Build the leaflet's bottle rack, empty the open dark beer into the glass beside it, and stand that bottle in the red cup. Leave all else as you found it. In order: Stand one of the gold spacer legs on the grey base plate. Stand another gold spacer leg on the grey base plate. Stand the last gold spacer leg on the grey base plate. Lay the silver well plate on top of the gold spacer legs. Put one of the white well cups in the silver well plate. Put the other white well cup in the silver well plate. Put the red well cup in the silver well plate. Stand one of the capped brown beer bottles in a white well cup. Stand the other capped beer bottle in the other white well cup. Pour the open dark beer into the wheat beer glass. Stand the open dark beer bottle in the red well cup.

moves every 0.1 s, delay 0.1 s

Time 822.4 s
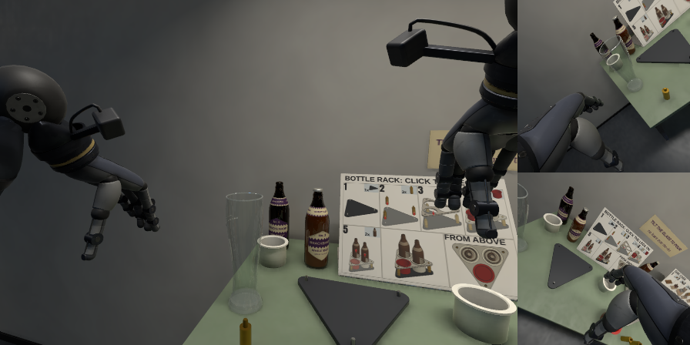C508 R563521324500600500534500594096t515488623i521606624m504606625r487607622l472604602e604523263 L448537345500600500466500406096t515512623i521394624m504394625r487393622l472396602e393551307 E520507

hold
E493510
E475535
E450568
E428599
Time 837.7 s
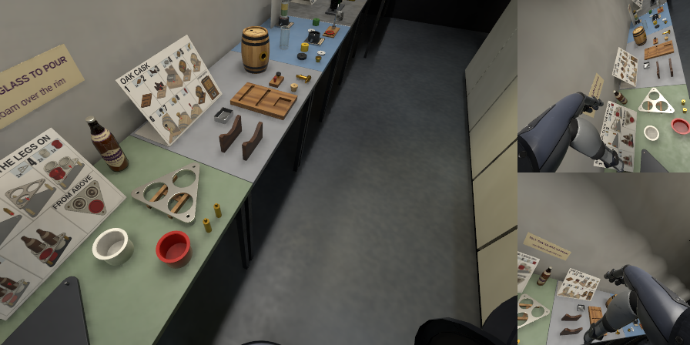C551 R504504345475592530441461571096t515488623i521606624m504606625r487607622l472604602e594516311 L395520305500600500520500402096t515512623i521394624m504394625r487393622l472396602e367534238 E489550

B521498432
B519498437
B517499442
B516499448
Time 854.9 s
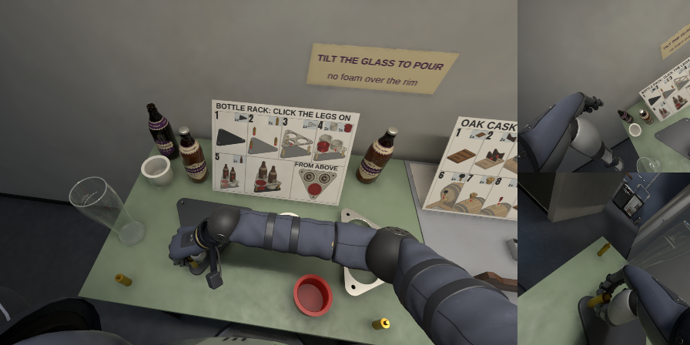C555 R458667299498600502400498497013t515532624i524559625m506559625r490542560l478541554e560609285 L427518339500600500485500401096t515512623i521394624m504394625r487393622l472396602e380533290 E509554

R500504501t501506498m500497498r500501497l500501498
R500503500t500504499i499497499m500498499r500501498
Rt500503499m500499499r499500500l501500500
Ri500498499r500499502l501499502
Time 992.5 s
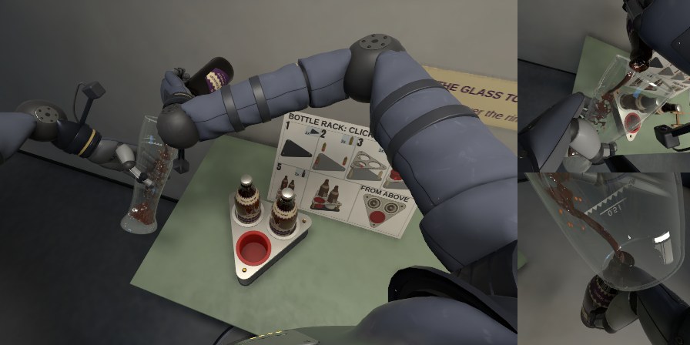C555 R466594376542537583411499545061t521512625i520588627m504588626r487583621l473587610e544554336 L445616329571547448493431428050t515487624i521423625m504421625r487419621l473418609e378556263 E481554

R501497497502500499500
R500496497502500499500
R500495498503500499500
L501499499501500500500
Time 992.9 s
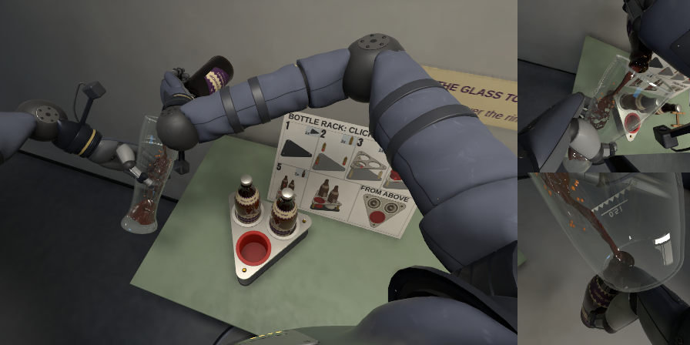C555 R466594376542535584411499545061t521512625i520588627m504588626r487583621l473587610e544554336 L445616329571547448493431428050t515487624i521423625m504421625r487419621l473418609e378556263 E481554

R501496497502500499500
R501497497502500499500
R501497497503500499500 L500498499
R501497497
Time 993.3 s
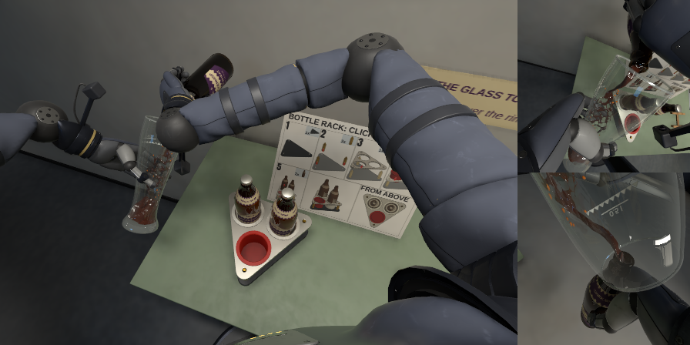C555 R466593376543532585411499545061t521512625i520588627m504588626r487583621l473587610e543554336 L445616329572547449493432427050t515487624i521423625m505421625r487419621l473418609e378556263 E481554

R500496497502500499500
R500496498502500499500
R500496498503500499500 L501499498
hold
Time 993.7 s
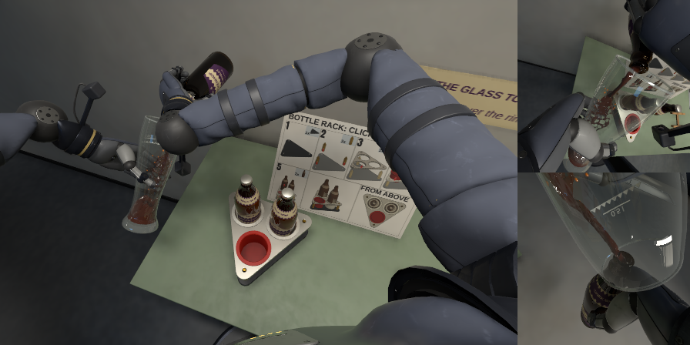C555 R466592376543530585411499545061t521512625i520588627m504588626r487583621l473587610e543553336 L445616329572547449493432427050t515487624i521423625m505421625r487419621l473418609e378556263 E481554

R500496498502500499500
R500496498502500499500 L501498499501500500500
R500496498502500499500
R500497498502500499500
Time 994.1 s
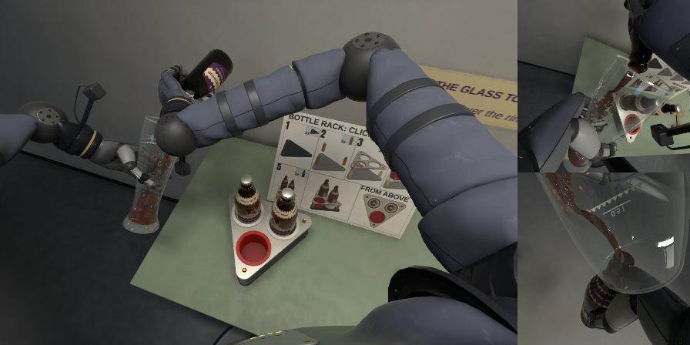C555 R465592376543527586411499545061t521512625i520588627m504588626r487583621l473587610e542553335 L446616329572547449492432427050t514487624i521423625m505421625r487419621l473418609e378557263 E481554

R500497498502500500500
R501497498502500500500
R501497498502500499500
R501496498502500499500 L501499499501500500500
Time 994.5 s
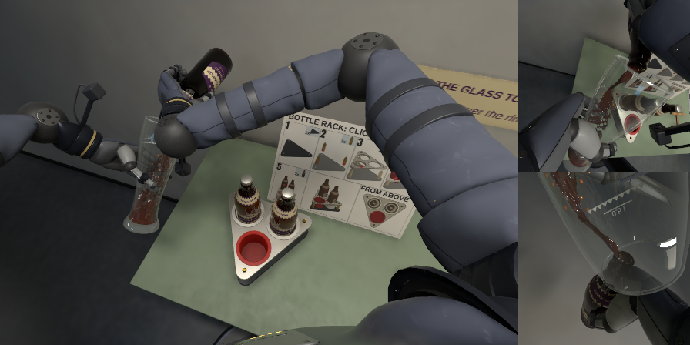C555 R465591376543525587411499545061t521512625i520588627m504588626r487583621l473587610e542553335 L446616329572547449492433427050t514487624i521423625m505421625r487419621l473418609e378557263 E481554

R500496498502500499500
R500496498502500499500 Lt505469494l500501500
R500496498502500499500
R500496498502500499500 L501499499
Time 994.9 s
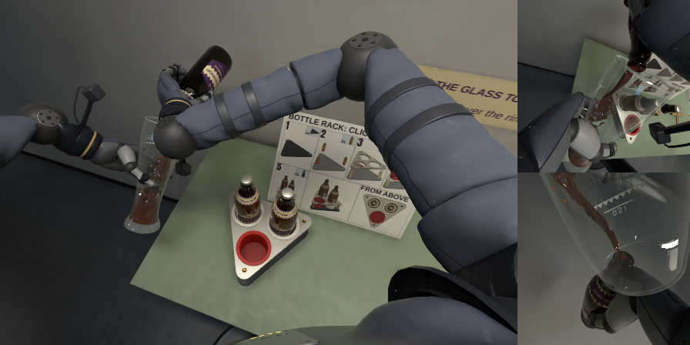C555 R465590376544523587411499545061t521512625i520588627m504588626r487583621l473587610e541553335 L446617329572547449492433426050t515487624i521423625m505421625r487419621l473418609e378557263 E481554

R501496497502500500500
R501496497502500500500 L501499499501500500500
R501497498502500499500
R500497498502500499500
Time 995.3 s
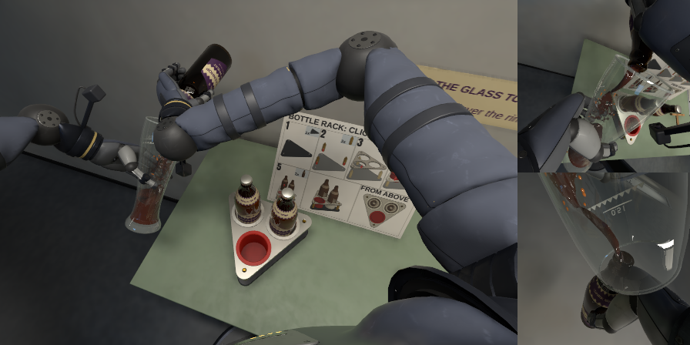C555 R465590375544520588411499545061t521512625i520588627m504588626r487583621l473587610e541553335 L446617329572548450492434425050t515487624i521423625m505421625r487419621l473419609e378557263 E481554

R500496498502500499500 L500499499
R500496498502500499500
L500499499500500500500
R501497498502500500500
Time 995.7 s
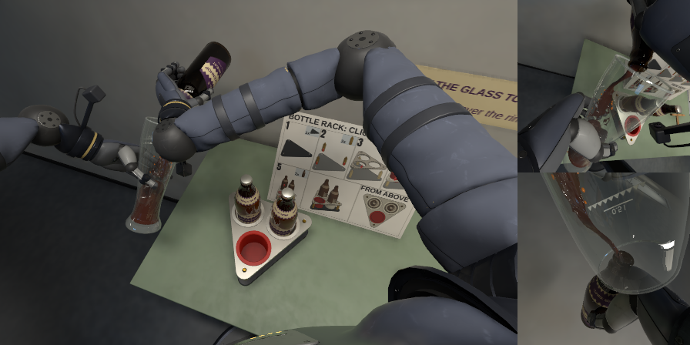C555 R465589375544518588411499545061t521512625i520588627m504588626r487583621l473587610e540552335 L446617329572548450492434425050t515487624i521423625m505421625r487419621l473419609e378558263 E481554

hold
hold
R500498498500500500500
hold
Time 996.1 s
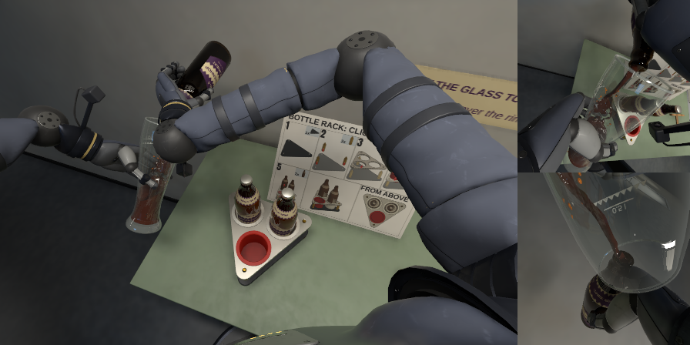C555 R465589375544517588411499545061t521512625i520588627m504588626r487583621l473587610e540552335 L446617329573547450491434425050t515487624i521423625m505421625r487419621l473419609e378558263 E481554

hold
R501497498501500500500 L501498499501500501500
R501496498502500499500 L501498499501500500500
R501496498502500499500 L500499500501500500500
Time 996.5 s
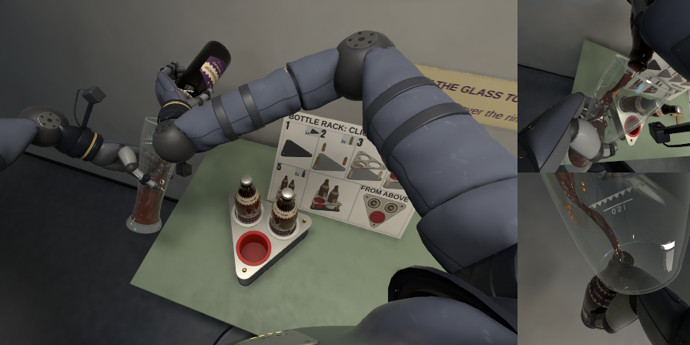C555 R465589375544517588411499545061t521512625i520588627m504588626r487583621l473587610e540552335 L446617329572548450491435424050t515487624i521423625m505421625r487419621l473419609e378558262 E481554

R501497497502500499500 L500499500501500500500
R501497497502500499500 L500498500501500500500
R501496498502500499500 L501498500501500500500
R501496499503500499500 L501499500
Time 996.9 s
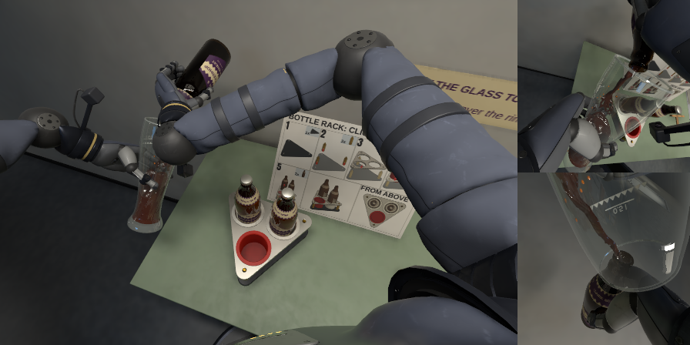C555 R465588375544514589411499545061t521512625i520588627m504588626r487583621l473587610e539552335 L446618330573548451491436424050t515487624i521423625m505421625r487419621l473419609e378559262 E481554

L501499500501500500500
R501497498502500500500
R500497498502500499500 L500499499501500500500
R500496498502500499500 L500499499501500500500
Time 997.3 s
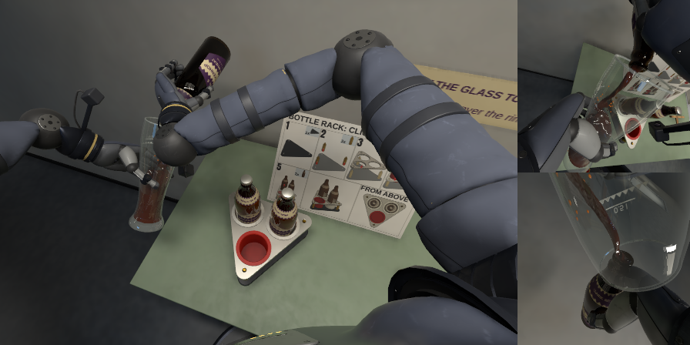C555 R465587375544511589411499545061t521512625i520588627m504588626r487583621l473587610e539552335 L446618330573548452490437423050t515487624i521423625m505421625r487419621l473419609e378559262 E481554

R501496498502500499500 L501499499501500500500
R501496497502500499500 L501499499501500500500
R501497497502500499500 L500499499501500500500
R500497498502500499500
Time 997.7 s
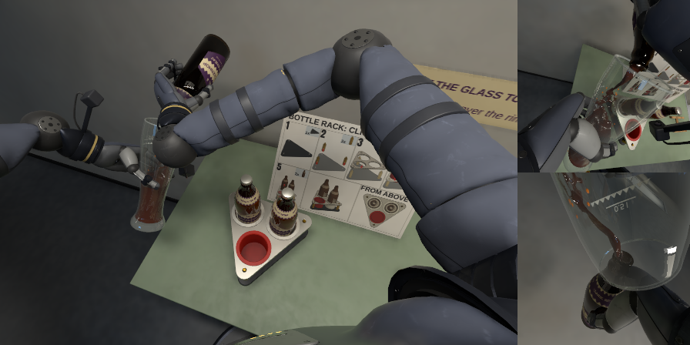C555 R465586375545508589411499545061t521512625i520588627m504588626r487583621l473587610e538552335 L446619330574548453490439421050t515487624i521423625m505421625r487419621l473419609e378560262 E481554

R500497498502500500500 L500499499501500500500
R500496497502500500500 L501499500502500500500
R501496497502500499500e498495500 L502499500502500500500
R501496498502500499500 L501499500501500499500e500499500
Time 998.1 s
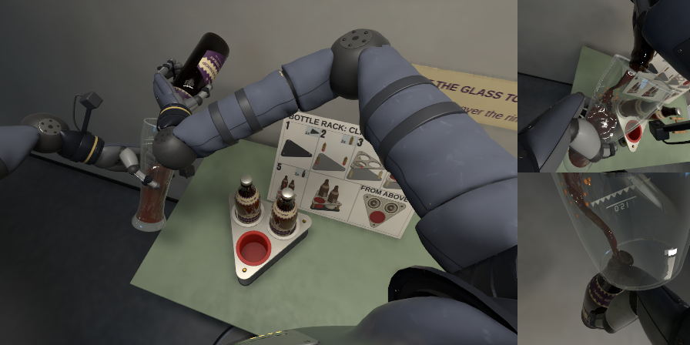C555 R465586374545506589411499545061t521512625i520588627m504588626r487583621l473587610e538552335 L446619331574549454489441420050t515487624i521423625m505421625r487419621l473419609e377561261 E481554

R500497498502500499500 L501499500501499499500e500498500
R500497498502500499500 L501500501502499500500t503469494m500512496l500501500e500499500
R501498497502500499500 L501501499502500500500e500502500
R501496498503500500500 L501500499e500500500
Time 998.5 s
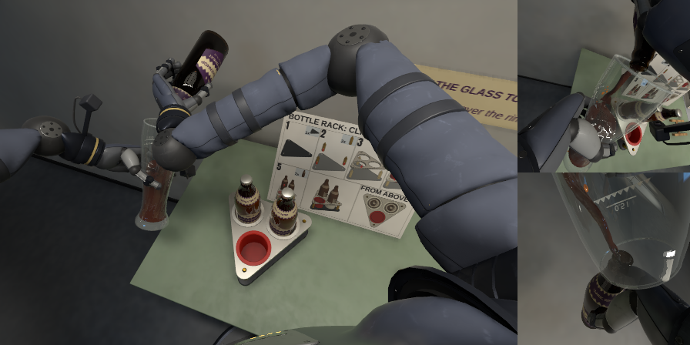C555 R465585374545503589411499545061t521512625i520588627m504588626r487583621l473587610e537550335 L447620332575549456489443418050t515487624i521423625m504421625r487419621l473419609e377561261 E481554

R501497498502500499500 L501499499501500500500
R501497498502501499500 L501499500502500500500
R501496498 L501499500502500500500
R500496498502500499500 L501500500502500500500
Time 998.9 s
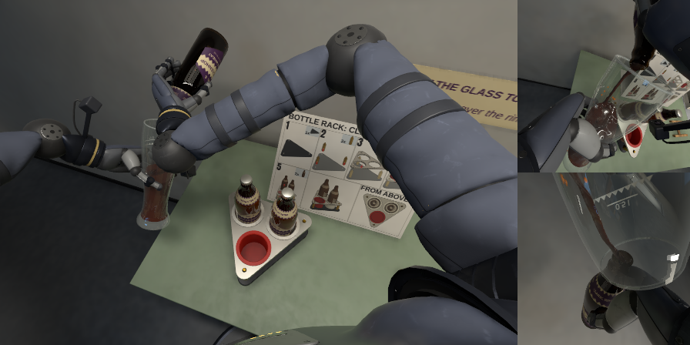C555 R465584374545499589411499545061t521512625i520588627m504588626r487583621l473587610e536550334 L447621332576549457488445417050t514487624i521423625m504421625r487419621l473420609e377562261 E481554

L501500500502500499500
R500497498502500499500 L501499500
R501497498503500499500 L501499500501500500500
R500496497 L501499501502500500500
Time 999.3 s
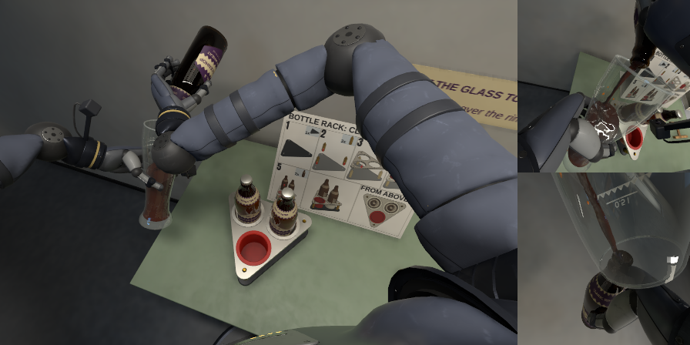C555 R465583374545496589411499545061t521512625i520588627m504588626r487583621l473587610e535550334 L447622332576549458487447416050t514487624i521423625m504421625r487419621l473420609e377563260 E481554

R500496497502500500500 L501500501502500500500
R500497497502500499500 L501499500502500500500
L501499500502500499500
R501497498501500500500 L501499500
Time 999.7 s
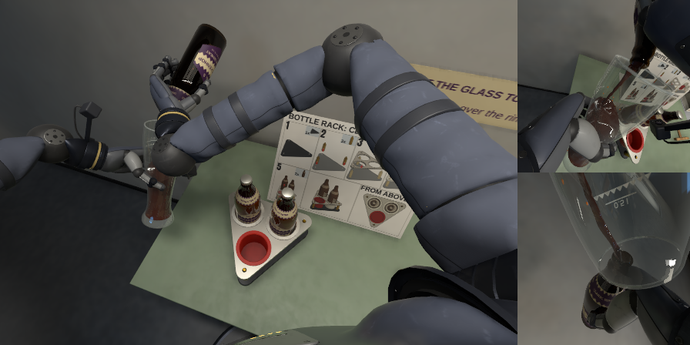C555 R464583373545494589411499545061t521512625i520588627m504588626r487583621l473587610e535550334 L448622333577549459486450414050t514487624i521423625m504421625r487419621l473420609e377564260 E481554

R501497498502500500500 L501500500502500500500
R501497498 L501499500502500500500
R500497498501500499500 L501500500502500499500
R500497498501500499500 L501499501502500499500t505469494l500501500
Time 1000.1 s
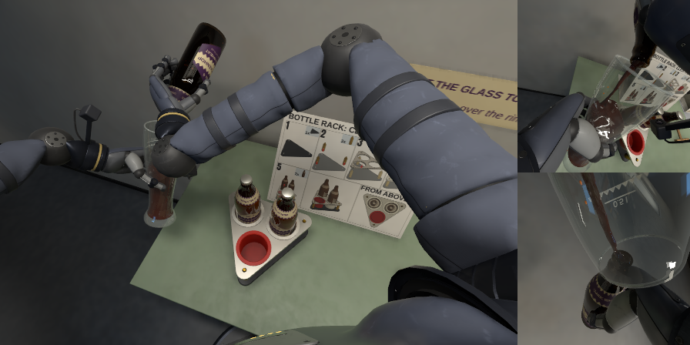C555 R464582373545492589411498545061t521512625i520588627m504588626r487583621l473587610e534550334 L448623334577549460486453413050t514487624i521423625m504421625r487419621l473420609e377566260 E481554

R501497498502500499500 L501499501502500500500
R501497498 L501499501502500500500
L501500500502500499500
R501498498502500500500 L501500500502500499500t503467493m500512498r500504500l500501500
